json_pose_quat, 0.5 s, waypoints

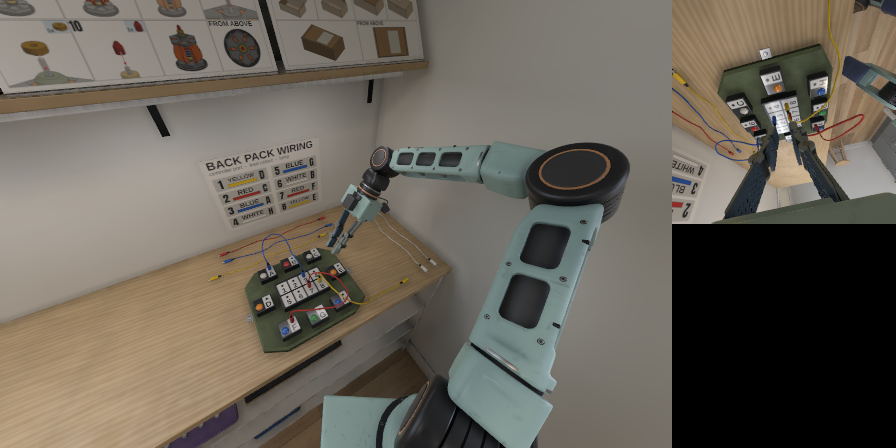R 469 161 180, -28 47 -83, -84 -54 -2, 21. Head 2 42. Camera 3 138 684, 74 3 -67, 4 -100 0
{"arm": {"position": [0.469, 0.161, 0.180], "rotation": [0.147, -0.841, 0.457, 0.248], "gripper": 0.021}, "head": [0.041, 0.733]}

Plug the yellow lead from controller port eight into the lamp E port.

{"arm": {"position": [0.474, 0.094, 0.209], "rotation": [0.065, -0.840, 0.531, 0.083]}, "head": [0.041, 0.731]}
